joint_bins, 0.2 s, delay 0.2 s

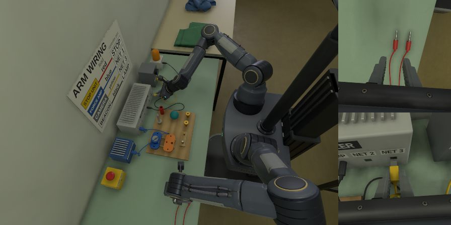R joints 35 70 52 106 42 -57 90, 600 -151 43, 71 0 -71, 0 -100 0, 15. L joints 84 20 63 114 -45 56 94, 335 408 135, 1 -1 -100, -100 -3 -1, 30. Torso joints 504. Base. Camera 288 509 982, 19 -49 -85, -97 -22 -8

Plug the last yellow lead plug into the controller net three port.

126 129 127 120 131 132 124 0 127 128 128 128 128 128 128 69 128 128 128 128
